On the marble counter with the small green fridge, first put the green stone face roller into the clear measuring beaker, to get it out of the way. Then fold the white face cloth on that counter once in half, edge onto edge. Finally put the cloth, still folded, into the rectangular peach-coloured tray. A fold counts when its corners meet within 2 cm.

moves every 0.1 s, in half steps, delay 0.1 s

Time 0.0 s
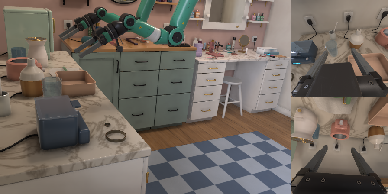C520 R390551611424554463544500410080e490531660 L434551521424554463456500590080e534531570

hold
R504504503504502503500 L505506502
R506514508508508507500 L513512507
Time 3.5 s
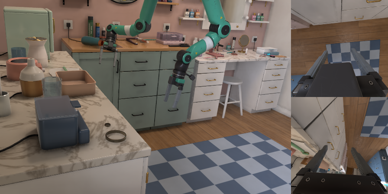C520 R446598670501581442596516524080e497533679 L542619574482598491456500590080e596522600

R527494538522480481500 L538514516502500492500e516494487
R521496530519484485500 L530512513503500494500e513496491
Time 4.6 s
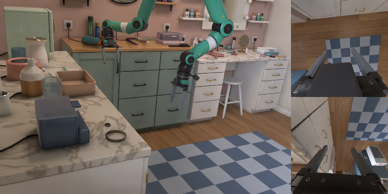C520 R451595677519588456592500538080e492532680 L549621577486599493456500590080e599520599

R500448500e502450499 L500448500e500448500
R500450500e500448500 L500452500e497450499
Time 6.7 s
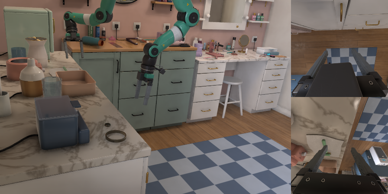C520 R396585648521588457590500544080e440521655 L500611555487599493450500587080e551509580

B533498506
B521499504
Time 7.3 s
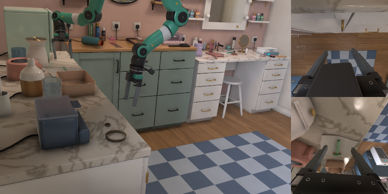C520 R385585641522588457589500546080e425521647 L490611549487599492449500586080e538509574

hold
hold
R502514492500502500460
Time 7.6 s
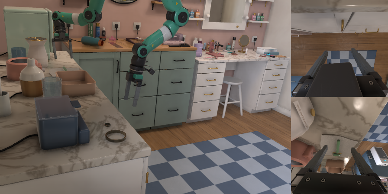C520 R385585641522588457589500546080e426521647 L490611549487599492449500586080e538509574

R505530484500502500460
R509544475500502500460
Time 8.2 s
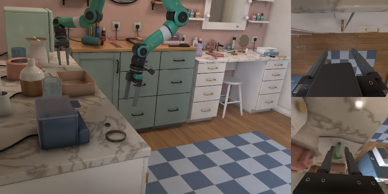C520 R386595636521588457590500544034e427521646 L490611549487599492449500586080e538509574

R504528491
hold
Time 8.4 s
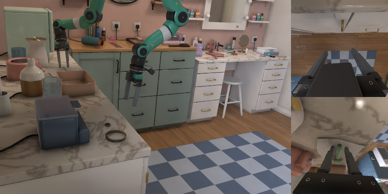C520 R387598634521588457590500544034e427521646 L490611549487599492449500586080e538509574

R501508497
hold
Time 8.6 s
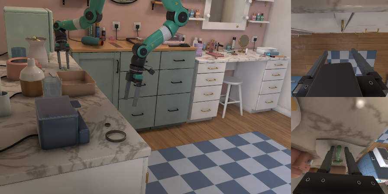C520 R387599634521588457590500544034e427521646 L490611549487599492449500586080e538509574

hold
hold
R500500500500500500490
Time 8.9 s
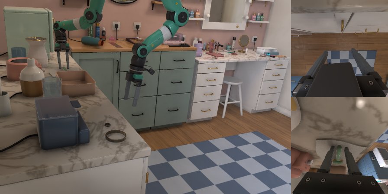C520 R387599634521588457590500544034e427521646 L490611549487599492449500586080e538509574

R500500500500500500490
R500500500500500500490
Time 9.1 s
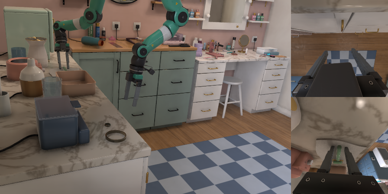C520 R387599634521588457590500544032e427521646 L490611549487599492449500586080e538509574

R500500500500500500490
R500500500500500500490
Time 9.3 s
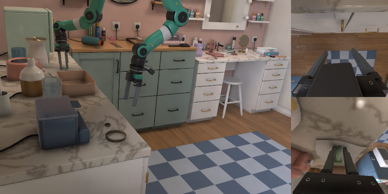C520 R387599634521588457590500544024e427521646 L490611549487599492449500586080e538509574

R500500500500500500492
R500500500500500500492
R500500500500500500492
hold
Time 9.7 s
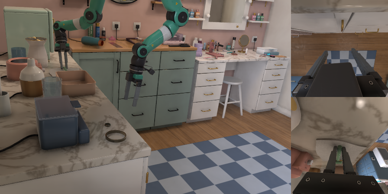C520 R387599634521588457590500543016e427521646 L490611549487599492449500586080e538509574

hold
hold
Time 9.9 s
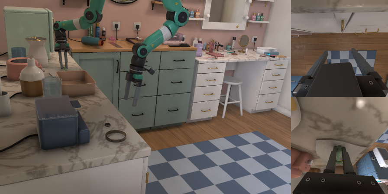C520 R387599634521588457590500543015e427521646 L490611549487599492449500586080e538509574

hold
R500496500
R500482500
R500466500
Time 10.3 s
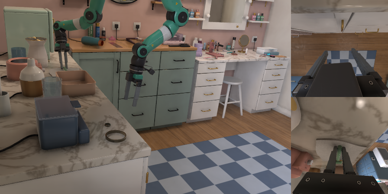C520 R387599634521588457590500543015e427521645 L490611549487599492449500586080e538509574

R498452501500498504500
R497446499499494512500
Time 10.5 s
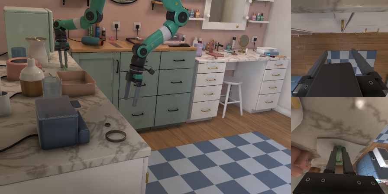C520 R387597634520588457590500543015e428522645 L490611549487599492449500586080e538509574

R498444492500486521500
R499444482497478529500
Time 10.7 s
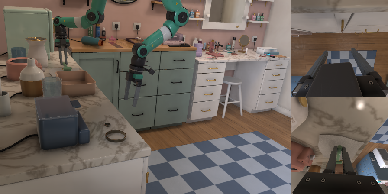C520 R386592634518589458590503544015e430522644 L490611549487599492449500586080e538509574

R499446469496472531500
R497450456493470533500
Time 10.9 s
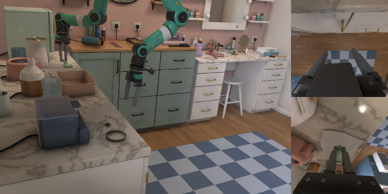C520 R386587633513590459586510550015e435523643 L490611549487599492449500586080e538509574

R496454446493468533500
R496456438490466533500
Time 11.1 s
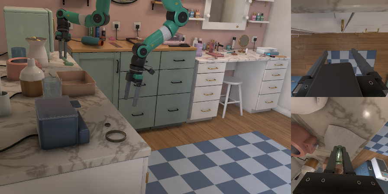C520 R386582630508591459580519557015e439524641 L490611549487599492449500586080e538509574

R495458432489464531500
R497460427488464529500
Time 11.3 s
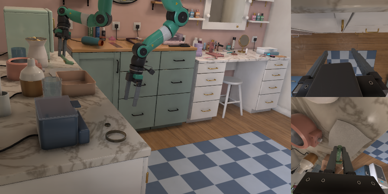C520 R386578625503591458571528564015e442524640 L490611549487599492449500586080e538509574

R499464423489464526500
R501466422489464526500
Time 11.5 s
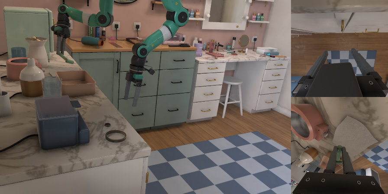C520 R386575618500589455561536571015e444524640 L490611549487599492449500586080e538509574

R502466419487464527500
R503466417487462527500
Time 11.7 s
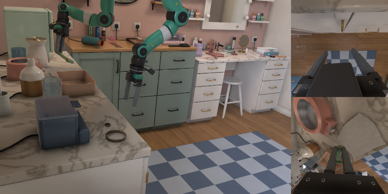C520 R386572611498588452550542576015e446524639 L490611549487599492449500586080e538509574

R506466415489462526500
R505468413489462526500
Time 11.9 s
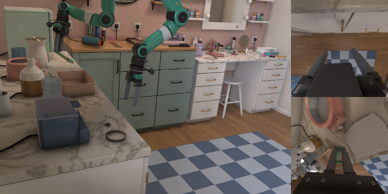C520 R386569604496586449537549579015e447524639 L490611549487599492449500586080e538509574

R510468413489464526500
R510468413487464527500
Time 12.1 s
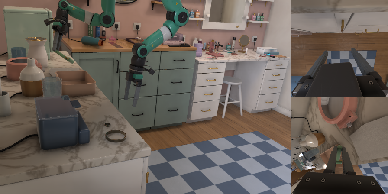C520 R387566597495584446523553581015e447524640 L490611549487599492449500586080e538509574

R512466412487464527500
R512466409487462527500
